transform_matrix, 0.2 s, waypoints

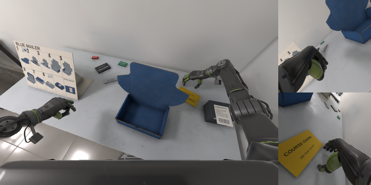R 567 -359 827, 1 0 -100, 38 92 0, 63, tips 15 8 124, 21 86 125, 4 86 125, -12 87 121, -28 89 109. L 334 337 917, 29 -18 -94, -80 49 -34, 0, tips 21 -44 80, 17 -48 124, 6 -44 75, -10 -40 67, -22 -39 60. Base. Head 0 55. Camera 95 1 1418, 57 0 -82, 0 -100 0
right matrix: -0.923 0.384 0.010 0.567 0.385 0.923 0.001 -0.359 -0.009 0.005 -1.000 0.827; gripper: 0.063; thumb: 0.015 0.008 0.124; index: 0.021 0.086 0.125; middle: 0.004 0.086 0.125; ring: -0.012 0.087 0.121; little: -0.028 0.089 0.109
left matrix: -0.520 -0.802 0.295 0.334 -0.854 0.489 -0.176 0.337 -0.003 -0.344 -0.939 0.917; gripper: 0.000; thumb: 0.021 -0.044 0.080; index: 0.017 -0.048 0.124; middle: 0.006 -0.044 0.075; ring: -0.010 -0.040 0.067; little: -0.022 -0.039 0.060
base: 0.000 0.000 0.000
head: 0.000 0.961

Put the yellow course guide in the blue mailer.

right matrix: -0.921 0.388 0.011 0.565 0.388 0.921 -0.003 -0.360 -0.011 0.002 -1.000 0.814; thumb: 0.015 0.008 0.125; index: 0.021 0.086 0.126; middle: 0.004 0.086 0.126; ring: -0.013 0.087 0.121
left matrix: -0.515 -0.803 0.298 0.333 -0.857 0.483 -0.181 0.337 0.001 -0.349 -0.937 0.917; thumb: 0.021 -0.044 0.081; little: -0.022 -0.038 0.060
base: 0.000 0.001 0.000
